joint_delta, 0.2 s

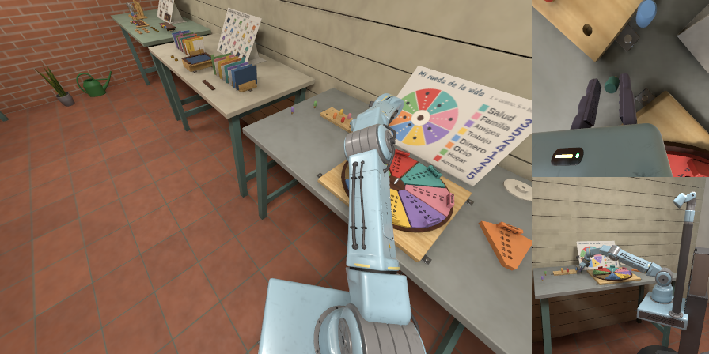R joints -5 68 -45 48 43 67 115, 826 -107 882, 43 9 -90, 20 -98 0, 27. Torso joints 463. Base. Camera 17 197 1447, 64 11 -76, 16 -99 0

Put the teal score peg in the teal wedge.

R500500500500500500500473 B500500500
